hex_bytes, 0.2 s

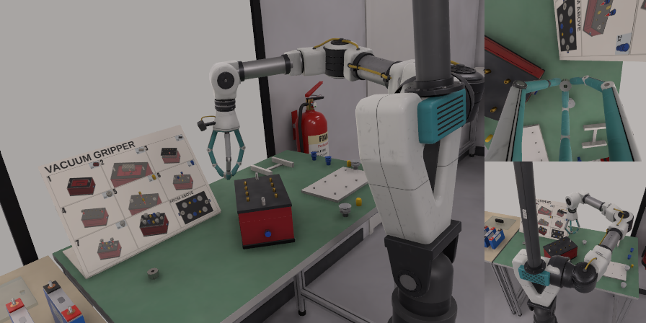R -96 405 1076, -10 99 5, -11 -7 99, 21, tips 0 -17 199, 15 9 199, -14 9 199. Base. Camera 517, -4 33 94, 99 13 0

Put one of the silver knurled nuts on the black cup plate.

7CF7D17177818A366EF748008008007FB7F3804810803803800800800
